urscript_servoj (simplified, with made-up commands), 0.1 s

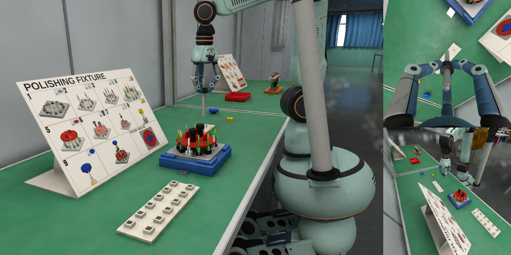R joints -21 -18 115 -6 71 17, 293 93 195, 1 -2 -100, 99 10 1, 21, tips 0 -19 146, 16 9 146, -16 9 146. Torso joints 102. Base. Camera -66 1028 347, 38 -88 -29, -92 -40 0
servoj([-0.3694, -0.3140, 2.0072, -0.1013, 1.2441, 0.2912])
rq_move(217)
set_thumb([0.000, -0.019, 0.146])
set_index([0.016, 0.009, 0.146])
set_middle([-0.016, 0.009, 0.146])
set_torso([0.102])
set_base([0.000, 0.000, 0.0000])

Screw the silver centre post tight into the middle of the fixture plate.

servoj([-0.5459, -0.2905, 1.9588, -0.1171, 1.2894, 0.3114])
rq_move(243)
set_thumb([0.000, -0.005, 0.140])
set_index([-0.002, -0.002, 0.136])
set_middle([0.001, 0.000, 0.136])
